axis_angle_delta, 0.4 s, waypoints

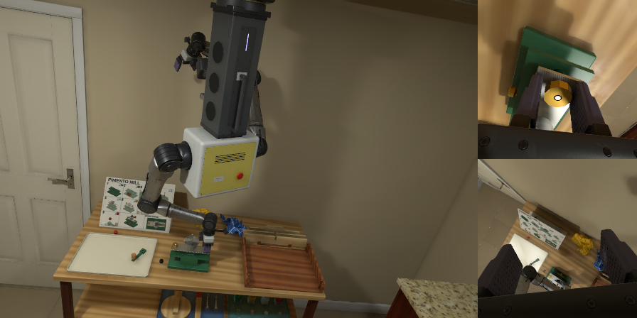R 450 -10 997, 58 5 -81, 14 -99 4, 94. L 28 -21 121, 0 0 -100, -93 37 0, 36. Base. Camera -1129 753 1315, 72 -55 -42, -54 -82 16

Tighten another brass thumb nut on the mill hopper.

right position: 0.0 0.0 0.0
left position: 0.0 -0.1 0.1; rotation: 0.00 0.00 1.00 22.6
base: 0.0 0.0 0.0
